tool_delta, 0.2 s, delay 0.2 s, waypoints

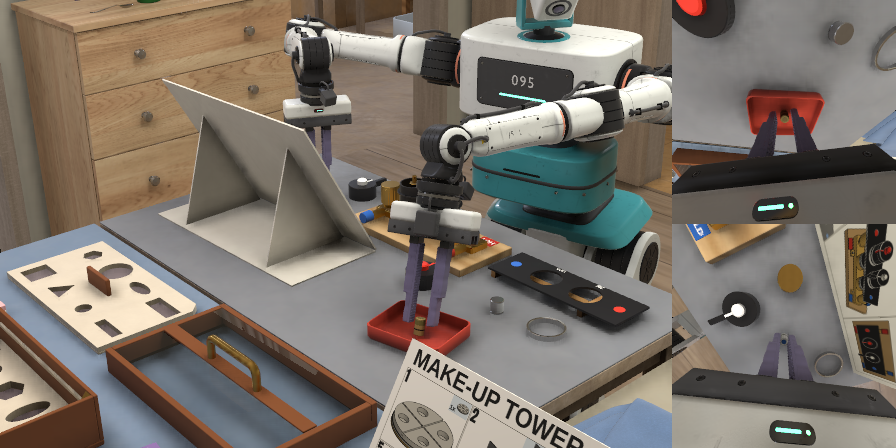R -57 763 1921, 0 100 0, -99 0 -16, 14. L 103 759 1343, -17 92 -35, 90 0 -43, 26. Base. Camera 791, -1 41 91, 100 3 0

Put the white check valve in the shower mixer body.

R500500496499500499496 L499500496500500499501 B500500500
